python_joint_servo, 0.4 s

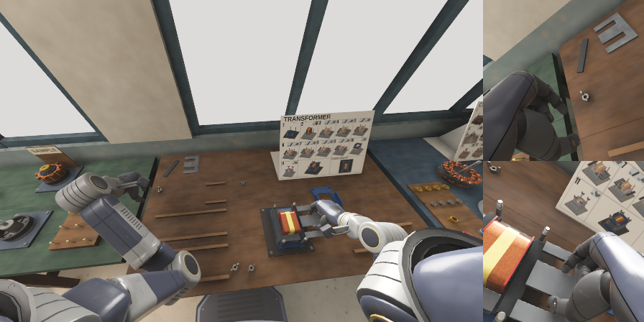R joints -32 -45 53 130 46 -60 -4, 301 -290 872, 3 15 -99, 100 -3 3, 20, tips 14 23 124, 15 70 125, 7 45 63, -10 43 56, -22 42 51. L joints -23 23 54 118 -3 -97 -28, 437 319 932, -1 0 -100, -99 -15 0, 17, tips 15 -24 124, 15 -69 125, 7 -43 74, -10 -40 66, -21 -39 59. Torso joints 594. Base. Camera 109 -9 1455, 65 -7 -76, -10 -99 0
right.servo_j([-0.557, -0.786, 0.930, 2.277, 0.810, -1.044, -0.071])
right.gripper.move(0.020)
right.move_thumb(0.014, 0.023, 0.124)
right.move_index(0.015, 0.070, 0.125)
right.move_middle(0.007, 0.045, 0.063)
right.move_ring(-0.010, 0.043, 0.056)
right.move_little(-0.022, 0.042, 0.051)
left.servo_j([-0.399, 0.401, 0.951, 2.057, -0.059, -1.700, -0.485])
left.gripper.move(0.017)
left.move_thumb(0.015, -0.024, 0.124)
left.move_index(0.015, -0.069, 0.125)
left.move_middle(0.007, -0.043, 0.074)
left.move_ring(-0.010, -0.040, 0.066)
left.move_little(-0.021, -0.039, 0.059)
torso.move(0.594)
base.move(0.000, 0.000, 0.000)

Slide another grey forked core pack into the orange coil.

right.servo_j([-0.543, -0.777, 0.883, 2.298, 0.760, -1.043, -0.039])
right.gripper.move(0.005)
right.move_thumb(0.016, 0.040, 0.121)
right.move_index(0.017, 0.054, 0.121)
right.move_ring(-0.010, 0.042, 0.056)
right.move_little(-0.021, 0.041, 0.051)
left.move_middle(0.006, -0.043, 0.074)
left.move_ring(-0.010, -0.040, 0.065)
